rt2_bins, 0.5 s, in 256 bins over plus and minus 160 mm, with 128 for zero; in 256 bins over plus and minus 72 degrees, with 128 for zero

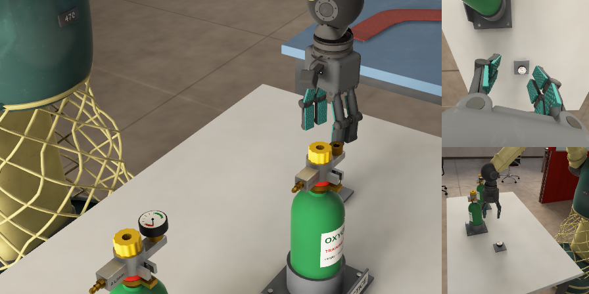R 857 -77 209, 0 0 -100, -91 42 0, 64. Camera 1220 -978 820, -45 70 -56, 85 52 -5

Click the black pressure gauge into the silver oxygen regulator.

0 116 172 51 128 128 153 109
